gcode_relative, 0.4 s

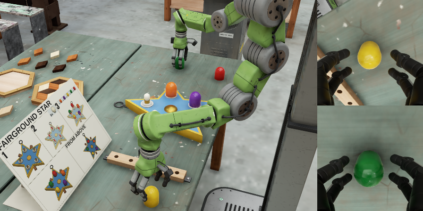R 505 -483 36, 0 0 -100, 0 100 0, 69, tips 18 -43 146, 18 42 146, -18 42 146, -18 -42 146. L 320 448 71, 0 -1 -100, 46 89 -1, 69, tips 19 42 147, 18 -43 146, -18 -42 147, -18 43 146. Base. Camera 30 1187 941, 28 -77 -57, -94 -34 0

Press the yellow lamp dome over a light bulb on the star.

T1 G91 G1 X0.0 Y0.0 Z0.0 A0.0 B0.0 C0.0 S68.9
T2 G91 G1 X0.2 Y-0.1 Z-27.8 A0.0 B0.0 C0.0 S69.3
